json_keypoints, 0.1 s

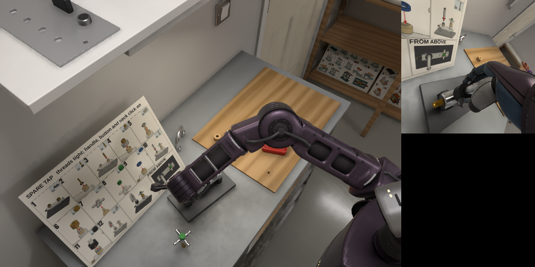R 517 27 94, -1 1 -100, 44 -90 -1, 28, tips 11 19 104, 21 59 105, 4 59 105, -9 35 47, -18 35 42. Base. Camera 193 365 965, 39 -47 -79, -78 -63 -1
{"arm": {"points": [518.2, 26.0, 214.3, 506.9, 48.2, 94.5, 528.1, 5.1, 94.1], "thumb": [11.0, 18.5, 104.3], "index": [20.6, 59.0, 105.1], "middle": [4.2, 59.3, 105.2], "ring": [-8.7, 35.3, 47.0], "little": [-18.3, 35.0, 42.4]}, "base": [0.0, 0.0, 0.000]}

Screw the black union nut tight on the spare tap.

{"arm": {"points": [516.8, 27.7, 213.7, 497.0, 46.2, 93.7, 536.2, 8.8, 93.7], "thumb": [11.0, 14.5, 104.3], "index": [20.6, 63.0, 105.1], "middle": [4.2, 63.3, 105.2], "ring": [-8.9, 35.5, 46.9], "little": [-18.0, 35.0, 42.3]}}
